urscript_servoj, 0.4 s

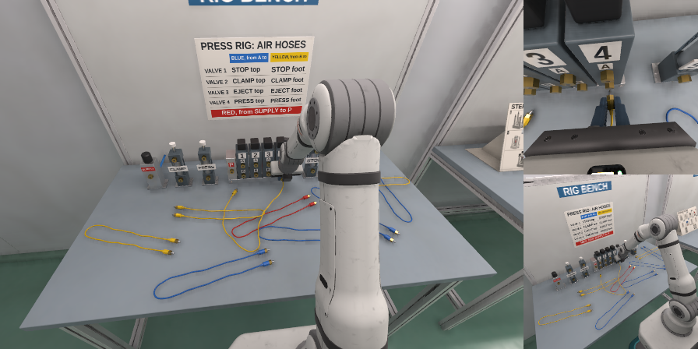R joints 1 27 110 3 12 -5, 666 -11 856, 50 0 -86, 0 -100 0, 13. Torso joints 390. Base. Head -6 40. Camera 8 141 1431, 76 -8 -64, -10 -99 0
servoj([0.0219, 0.4778, 1.9277, 0.0595, 0.2097, -0.0808])
rq_move(225)
set_torso([0.390])
set_base([0.000, 0.000, 0.0000])
set_head([-0.1030, 0.6968])

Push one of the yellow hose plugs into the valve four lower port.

servoj([0.0206, 0.4799, 1.9261, 0.0473, 0.2044, -0.0692])
rq_move(255)
set_base([0.000, 0.000, 0.0006])
set_head([-0.1019, 0.6976])
